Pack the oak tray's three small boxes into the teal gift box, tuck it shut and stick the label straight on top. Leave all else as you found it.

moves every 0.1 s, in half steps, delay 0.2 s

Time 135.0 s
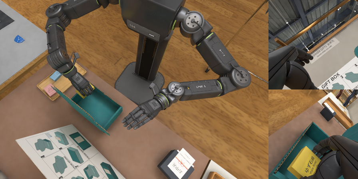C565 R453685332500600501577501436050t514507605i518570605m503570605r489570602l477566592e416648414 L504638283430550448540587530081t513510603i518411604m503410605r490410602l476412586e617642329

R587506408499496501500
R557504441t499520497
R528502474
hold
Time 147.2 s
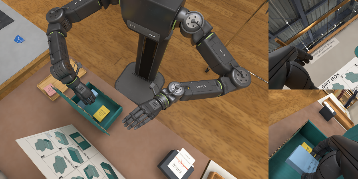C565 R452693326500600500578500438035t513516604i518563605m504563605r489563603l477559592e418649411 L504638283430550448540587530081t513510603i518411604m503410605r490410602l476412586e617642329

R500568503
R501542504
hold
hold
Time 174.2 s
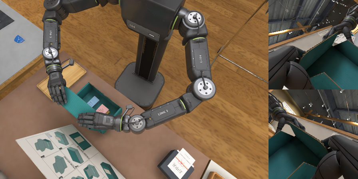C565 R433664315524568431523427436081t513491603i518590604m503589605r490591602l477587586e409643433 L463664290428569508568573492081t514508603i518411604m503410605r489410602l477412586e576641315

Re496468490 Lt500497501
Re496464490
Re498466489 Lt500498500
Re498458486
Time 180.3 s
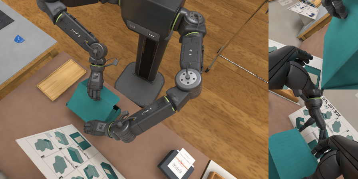C565 R468675326497598481486481403056t513505606i517573605m503573605r489570602l477571592e420610405 L465689284477597506594523477081t513510603i518411604m503411606r489410602l477412586e551633317

R501502501497500500500t500503500m500498500r500498500l500498500 L510556510
R499506501486500502500i501496500 L512530513497500500500
R494512500474500505500
R492518497467500506500i500496500m500499500r500499500
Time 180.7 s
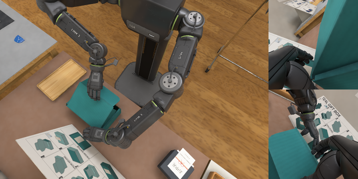C565 R468675325497598481486480403053t513507606i517573605m504571605r489568602l477569592e419611405 L464701283477597506594524477081t513510603i518411604m503411606r489410602l477412586e548640320

R486522494467500503500r500499500l500499500
R482524487476500503500t499501499
R481526482t499500499i500499500r500499500 L501498504
R482528481m500499500r500498500l500498500
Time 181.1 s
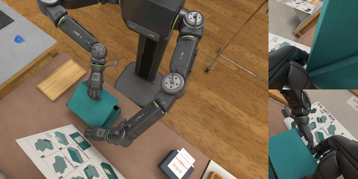C565 R466677324495594465487465407051t514507606i517570605m504570605r489567602l477568592e417619407 L464702284477597505594524476081t513510603i518411604m503411606r489410602l477412586e548641319

R484528482i500498500m500498500r500497500l500497500e503516492
R488534490493500501500
R494536497487500501500i500499500
R501542507479500503500t498502500
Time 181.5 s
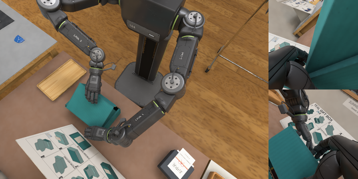C565 R463682321494592461487461409052t515504604i517569605m504568605r489564602l477565592e416622407 L464702284477597506594524476081t513510603i517411604m503411606r489410602l477412586e548640320

R504538513476500503500
R502528511479500503500
Li502500500
hold
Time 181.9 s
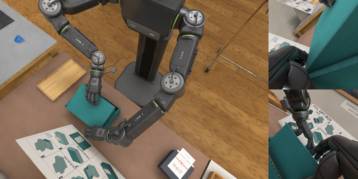C565 R464687322493587452488451414053t515503604i517569605m504568605r489564602l477565592e416631408 L464702284477597506594524477081t513510603i517411604m503411606r489410602l477412586e548640320

hold
hold
hold
R504500507516500499500 L505464493t500498501i501503501m501502500r500503500l500502501
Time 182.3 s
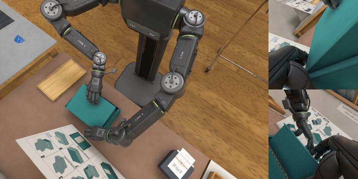C565 R464688322492586449488449415053t515503604i517569605m504568605r489564602l477565592e416633409 L464702284477597506594524477081t513510603i517411604m503411606r489410602l477412586e548640320

R507500513531500495500 L510432485t499492501i500508501m501508500r500509500l500506503
R509500513544500495500 L535418479498494507500t499488501i500512500m500511499r500512500l500508504
R510500510548500493500t497502500 L563430477497486514500t500488501m500511500r500511500
R510504507551500493500t499502500e520432468 L597456478495478521500m500512500r500511500l500506503
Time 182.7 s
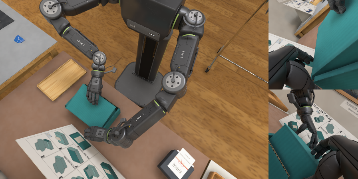C565 R464689324494592460486460409054t514504604i517571605m503570605r489564602l477565592e416629407 L465695282476597505594524477073t512505604i518420607m504418605r490418602l477417588e551635318

R510508505551500493500i500503500m500504500r500511500l500506500e528434460 L622476479495472527500i500506499m500512500r500512500l500509502
R507520505548500493500t500498500i500507500m500507500r500512500l500512499e528444463 L638490481493468531500t500497498i500511500m500512500r500512500l500513502
R506528503543500493500i501507500m500508500r500510500e531466460 L645498483493466531500t500493499i500513500r500507500l500511501
R503526503531500495500i501505500m500506500 L646502484493466531500t500490499i500505500m500505500r500505500l500504500
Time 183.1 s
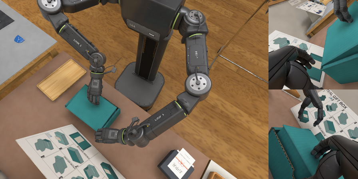C565 R465690325497599487486486402055t513505604i517573605m503573605r489572602l477571592e420619402 L482689278464593498593536489051t513495605i517430605m503433605r490433602l477429592e576632314

R501510501i500501500 L645504486492468529500t500489500i500504500m500504500r500503500l500504500
R499478501i500499500l500501500 L646508487493470528500t500490499i500506499m500504499
R493450504504496499500i500498500 L649512487492472527500t499500500i500502500m500501500l500501500
R470436509504486499500m500499500 L649514487493472525500t499500500m500501500l500501500
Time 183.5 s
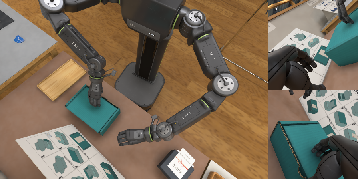C565 R466693326499600500485500401062t512503604i518577605m503578605r489575602l477577591e422616399 L504690275450586486586551504032t513484604i517439605m503439605r490438602l477436592e602638321

R444440516506476500500m500498500 L652512487493472525500t501486497i500506499m500504499
R416450521508464500500m500497500 L649512487493472525500t500499500i500499500m500499500
R399456523511456500500 L646512487493472525500m500499500
R389460521513452502500 L645512486492472527500t500506502i500496501
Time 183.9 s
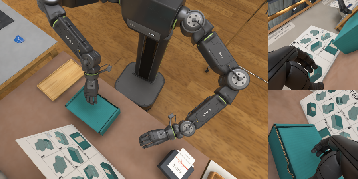C565 R459684327499600503496503400061t512503604i518576605m503577605r489576602l477577591e419609406 L527691272442578476577562514021t513476603i517443604m503441605r490438602l477436592e620644333

R385462523513452502500 L645510483492470527500t500503501
R383464524513450502500 L645508480490468528500
R390468526511452500500 L644508476492466529500
R419478521507464499500 L644508476490466531500
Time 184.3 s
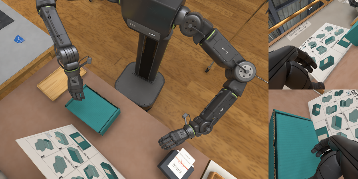C565 R441678331496599510521511403060t512503604i518576605m503576605r489576602l477577591e414608416 L550693270436568464565573523031t513483605i518439605m503439605r490438602l477436592e630644342

R453486514504478499500 L642508474490464531500
L644508476490464531500
L638506475492466529500
L602504484494474522500
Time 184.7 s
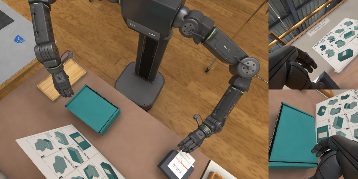C565 R431675333495599513536514408060t512503604i518576605m503576605r489576602l477577591e412611420 L571693265434555449547583529031t513483605i518439605m503439605r490438602l477436592e634643346

R500500503 L560502491
hold
L508500500
hold
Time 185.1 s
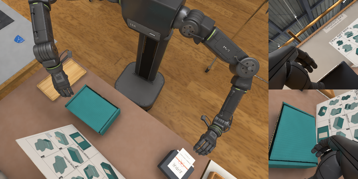C565 R431675333495599513537514408060t512503604i518576605m503576605r489576602l477577591e412611420 L584694262435548441535588532031t513483605i518439605m503439605r490438602l477436592e634644347

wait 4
R497498503 L497498503
hold
hold
hold
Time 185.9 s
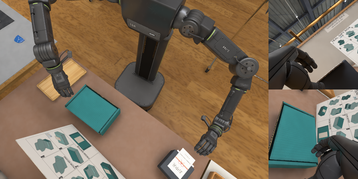C565 R431675333495599513537514408060t512503604i518576605m503576605r489576602l477577591e412611420 L584694262435547441535588532031t513483605i518439605m503439605r490438602l477436592e634645347

R478498509500496500500t500503500i500497500m500497500r500497500l500497501e498500504 L482500492e490512490
R461498514500494500500t500509500i500492500m500492500r500492500l500495501 L464502479
R463498513500494500500t500505500i500498500m500499500r500495500l500495500 L452504468499500501500
R476498509t501519498i499491499m500495499r500495500l500496499 L449506466
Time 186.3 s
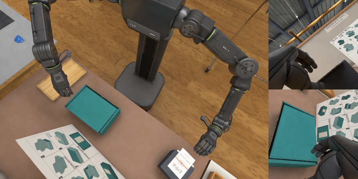C565 R428675334495599513538514409054t512506604i518572605m503572605r489572602l477573592e411611421 L582694261435547441535588532031t513483605i518439605m503439605r490438602l477436592e633646347

Rt500503500i500497500m500496500r500497500l499501499 L457504469
Rt500502500i500495500r500496500 L467502476
Rt500501500i500498500m500499500l499498499 L481500485
Rt501519496i500490498m500497499 L489498494
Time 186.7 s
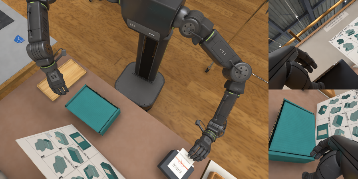C565 R425675335494599513540514409040t513514604i518566605m503567605r489566602l477571592e411612422 L575695255435547440535588531031t513483605i518439605m503439605r490438602l477436592e629652344

Rt500499500i500499500m500498500l500499500
Rl500499500
hold
Rl500499500
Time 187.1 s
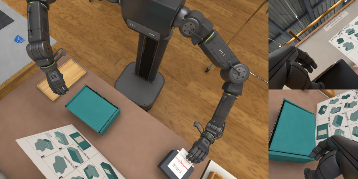C565 R425675335494599513540514409033t513519604i518563605m503565605r489566602l476568592e411612422 L574695254435547440535588531031t513483605i518439605m503439605r490438602l477436592e628653344

Ri500501500 Lt500496500i500503500m500502500r500503500l500502500
Lt500494500i500505500m500504500r500506500l500504500
Lt500494500i500505500m500504500
Lt500495500i500505500m500504500r500506500l500504500
Lt500495500i500505500m500504500r500506500l500505500
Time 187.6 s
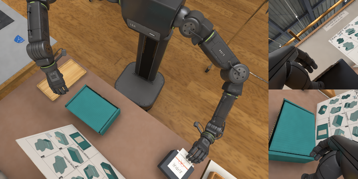C565 R425675335494599513539514409038t513514604i518565605m503565605r489566602l476567592e411612422 L574695254435547440535588531024t513479605i518442605m503442605r490442602l477439592e628653344

Lt500495500i500505500m500504500r500506500l500505500
Lt500495500i500505500m500504500r500506500l500506500
Lt500495500i500506500m500504500r500506500l500506500
Lt500495500i500506500m500504501r500506500l500506500
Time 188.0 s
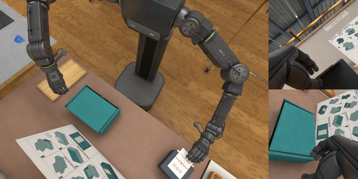C565 R425675335494599513539514409038t513514604i518565605m503565605r489566602l476567592e411612422 L574695254435547440535588531013t513473605i517448605m503447605r490449603l477445592e628653344

Lt500495500i500506500m500504501r500506500l500506500
Lt500494500i500506500m500505500l500506500
Lm500506499l500505500
L500496503t500497499i500503499m500502499r500502499l500504500
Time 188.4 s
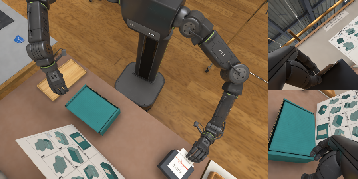C565 R425675335494599513539514409038t513514604i518565605m503565605r489566602l476567592e411612422 L574695254435547440535588531002t513468605i518454606m504452606r489456603l477452592e628653344

R499500501 L499484501t501492497i499506498m500501499r500503498l500504500
L500468503t501486494i499509496m500502498r501504498
L501442507t502484493i499510496m500503498
L504418510r501502499
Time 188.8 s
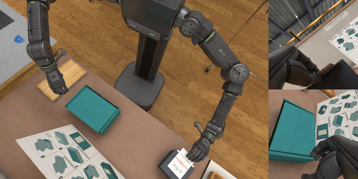C565 R425675335494599513539514409038t513514604i518565605m503565605r489566602l476567592e411612422 L574694254435547440535588531000t513466605i517456606m503455605r489457602l477458592e629651344

L505400514l500501499
L501396518t501487495i499511496m500504499
L479410530
L453430541499498501500
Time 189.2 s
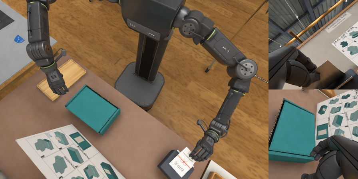C565 R425675335494599513539514409038t513514604i518565605m503565605r489566602l476567592e411612422 L575680256435547440534588532000t513464604i517456606m503454605r490459601l477460591e634640345

L422456554
L397476563499496501500
L383490573499496501500
L377496579499496501500
